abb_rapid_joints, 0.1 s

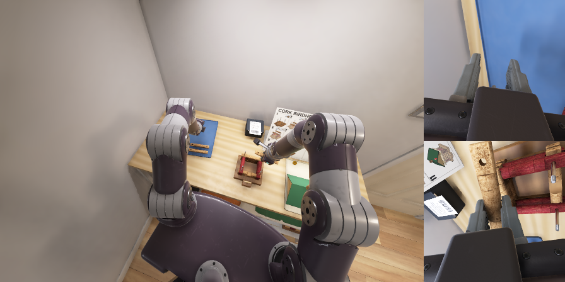R joints -18 40 16 105 -1 -5 111, 497 -44 175, 37 12 -92, -93 5 -37, 21. L joints 24 43 49 67 -14 -24 -99, 571 394 122, 67 19 -72, -74 8 -67, 38. Torso joints 875. Base. Head 26 55. Camera 9 33 891, 52 26 -82, 44 -90 0
T_ROB_R: MoveAbsJ [-18.3,40.2,16.4,105.4,-1.0,-4.9,110.6], vmax, fine, tool0;
T_ROB_R: g_MoveTo 21.1;
T_ROB_L: MoveAbsJ [24.1,42.9,49.4,66.9,-13.9,-24.1,-99.1], vmax, fine, tool0;
T_ROB_L: g_MoveTo 38.1;
Set_torso [875.2];
Set_base [0.0,0.0,0.0];
Set_head [26.3,54.7];

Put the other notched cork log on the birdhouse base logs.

T_ROB_R: MoveAbsJ [-22.3,41.2,13.8,102.9,0.1,7.8,110.0], vmax, fine, tool0;
T_ROB_R: g_MoveTo 18.7;
T_ROB_L: MoveAbsJ [24.4,42.9,48.1,65.8,-2.2,-16.2,-103.8], vmax, fine, tool0;
